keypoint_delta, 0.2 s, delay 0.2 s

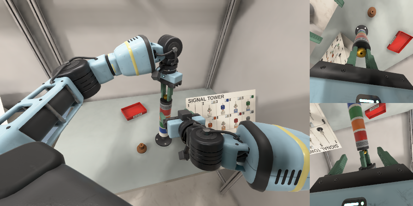R 75 318 350, -19 34 92, -98 1 -20, 90. L 51 310 454, 1 100 0, -68 1 74, 24. Base. Head 25 37. Camera 621, 0 61 80, 100 0 0

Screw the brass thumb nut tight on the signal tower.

R500500500 L499499500486500500515500500 B500500500 E499500
